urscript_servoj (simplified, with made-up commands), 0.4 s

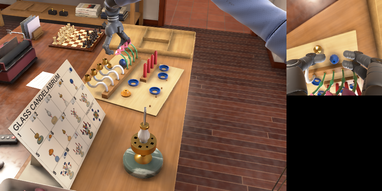R joints -33 116 -34 54 -37 60 -119, 403 -1134 78, -4 10 -99, -94 -35 0, 46, tips 0 -35 158, 15 33 160, -15 33 160. Torso joints 581. Base. Camera 961 223 861, -38 -71 -59, -89 46 3
servoj([-0.5800, 2.0322, -0.6019, 0.9435, -0.6416, 1.0447, -2.0728])
rq_move(178)
set_thumb([0.000, -0.035, 0.158])
set_index([0.015, 0.033, 0.160])
set_middle([-0.015, 0.033, 0.160])
set_torso([0.581])
set_base([0.000, 0.000, 0.0000])

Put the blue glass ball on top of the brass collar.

servoj([-0.6632, 2.0565, -0.6603, 0.9294, -0.4821, 1.2288, -2.2838])
set_thumb([0.000, -0.035, 0.159])
set_middle([-0.015, 0.034, 0.160])
set_base([0.000, 0.000, 0.0003])
